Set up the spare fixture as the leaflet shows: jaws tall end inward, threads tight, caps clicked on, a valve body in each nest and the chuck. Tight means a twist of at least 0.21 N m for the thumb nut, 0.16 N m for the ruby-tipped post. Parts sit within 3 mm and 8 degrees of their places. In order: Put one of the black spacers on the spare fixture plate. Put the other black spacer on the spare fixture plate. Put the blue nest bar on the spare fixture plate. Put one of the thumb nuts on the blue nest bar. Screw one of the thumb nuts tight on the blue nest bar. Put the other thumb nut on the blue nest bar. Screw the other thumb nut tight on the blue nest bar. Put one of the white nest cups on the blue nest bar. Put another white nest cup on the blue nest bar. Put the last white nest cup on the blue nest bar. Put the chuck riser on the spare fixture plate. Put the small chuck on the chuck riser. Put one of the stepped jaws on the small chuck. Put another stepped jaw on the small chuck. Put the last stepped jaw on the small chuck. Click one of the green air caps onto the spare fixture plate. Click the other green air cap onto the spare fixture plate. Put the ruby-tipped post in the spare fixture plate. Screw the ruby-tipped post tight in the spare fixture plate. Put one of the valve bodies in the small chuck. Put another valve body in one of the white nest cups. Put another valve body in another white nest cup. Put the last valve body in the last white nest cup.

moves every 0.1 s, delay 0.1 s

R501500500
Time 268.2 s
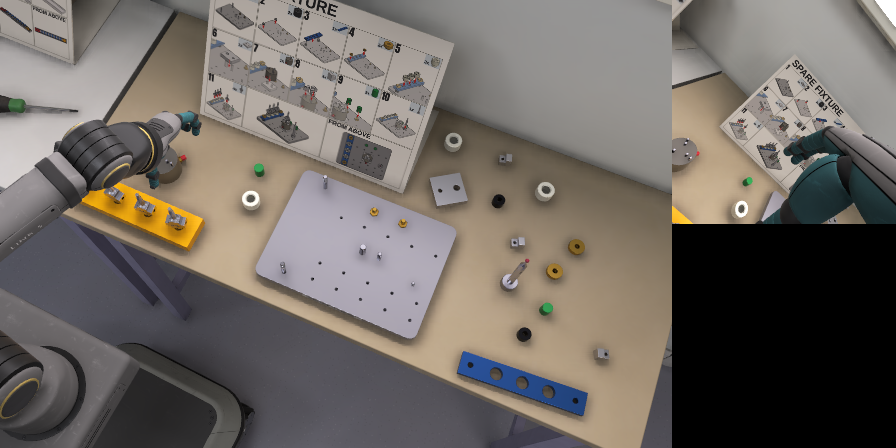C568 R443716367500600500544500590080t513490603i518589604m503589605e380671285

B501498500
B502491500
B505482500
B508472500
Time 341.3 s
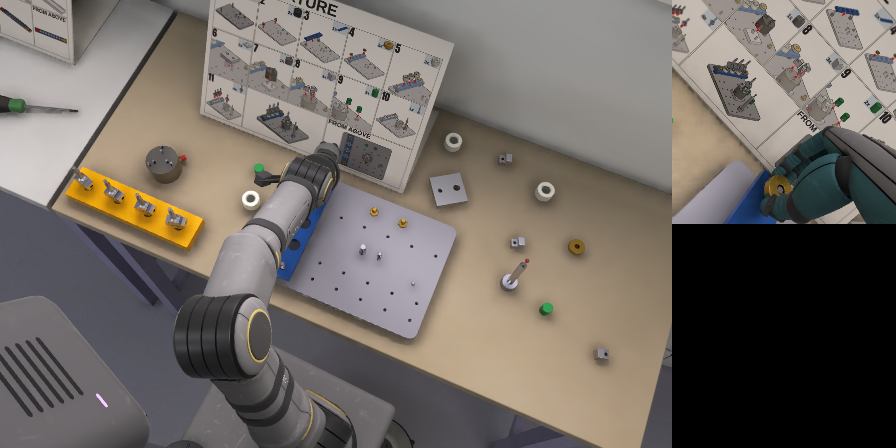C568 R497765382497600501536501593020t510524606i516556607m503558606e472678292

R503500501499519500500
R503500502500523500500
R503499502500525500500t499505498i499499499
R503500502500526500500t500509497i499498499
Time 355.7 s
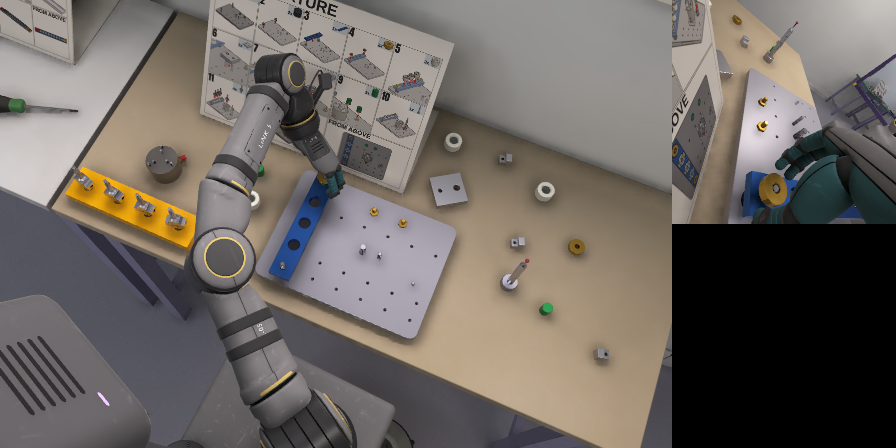C568 R498765382500600500556500417041t513512604i518566606m503566605e462720326

R501499499500449500500
R501499499500442500500
R501499499500439499500
R501499499500439499500e473473453
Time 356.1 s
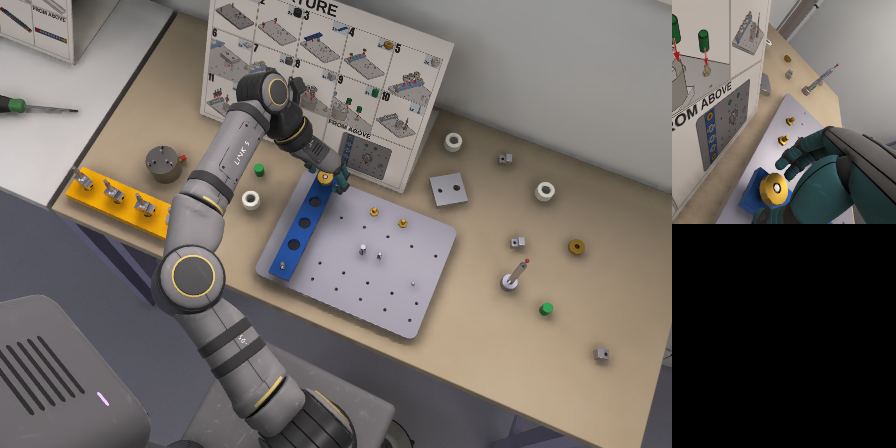C568 R498765382499600500588501453041t513512604i518566606m503566605e451715317

R501499499500439499500
R501499499501439499500
R501499500501439500500
R501500500501439500500
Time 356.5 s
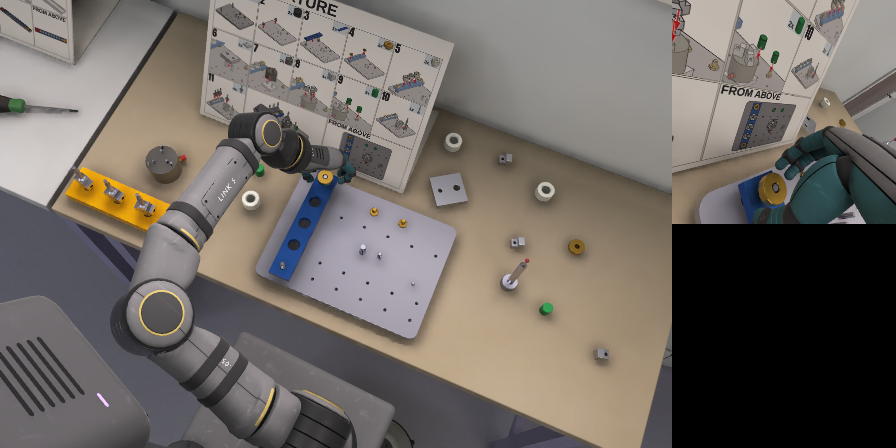C568 R498765382499600500596501528041t513512604i518566606m503566605e446701299

R501501500500439500500
R501502499500439500500
R501501499500441500500
R500500500501445500500e586460492
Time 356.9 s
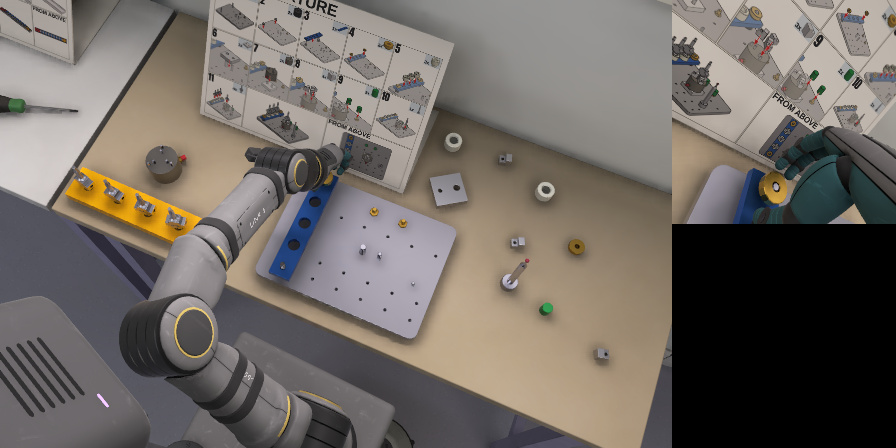C568 R498766382499600498557502582041t513512604i518566606m503566605e466681293

R501497501502450500500
R501495501502452500500e559487499
R502495500501452501500
R501495501501449501500
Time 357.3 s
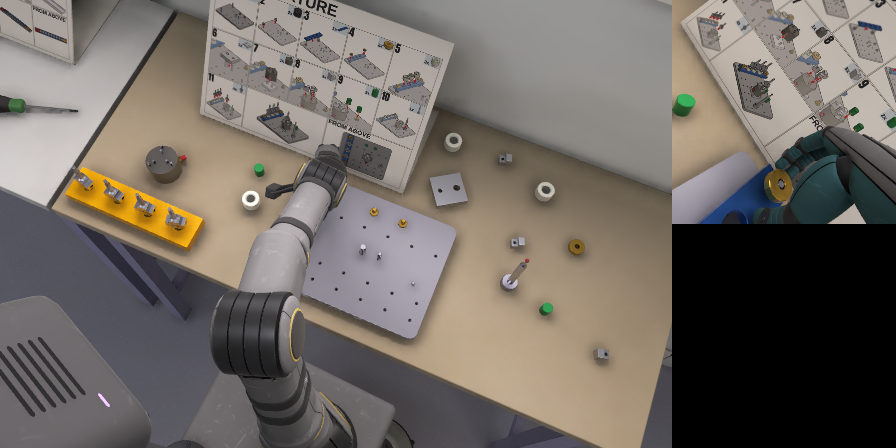C568 R498767382501600499510501599041t513512604i518566606m503566605e484675292

R501497501501445502500
R500498502501442502500
R501499502501440502500
R501499501500439502500
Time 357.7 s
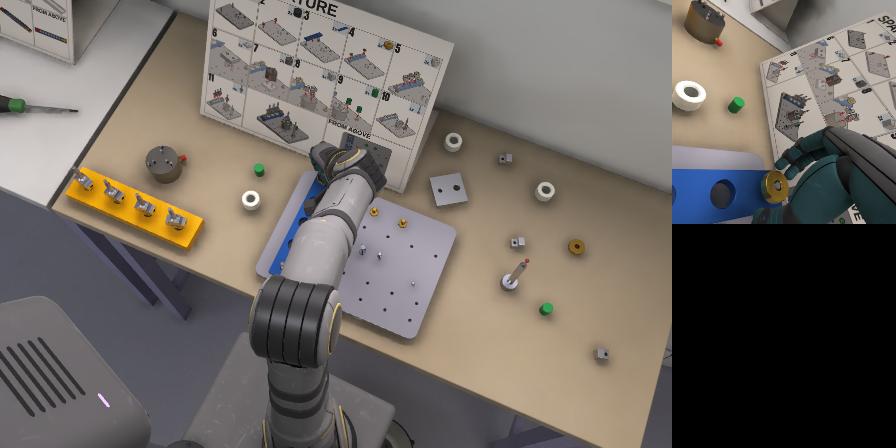C568 R498765382502600500446501584041t513512604i518566606m503566605e493678300

R501500500499439502500
R501500499499439501500
R501501499499439501500
R502500499499444501500
